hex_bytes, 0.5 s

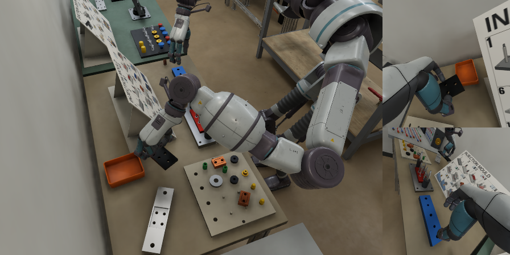R -47 745 1072, -1 100 0, -43 0 -90, 71, tips 21 12 153, 34 103 155, 9 104 155. L -117 756 541, -1 100 1, 71 0 71, 29, tips 24 -24 138, 25 -91 138, 9 -56 78. Base. Camera 885, 0 76 65, 100 0 0

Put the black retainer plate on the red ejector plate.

80080080080080080066A800800800800800800800800800959D8D6FF7D4828A4FE2F800800800800800800800800800800800800
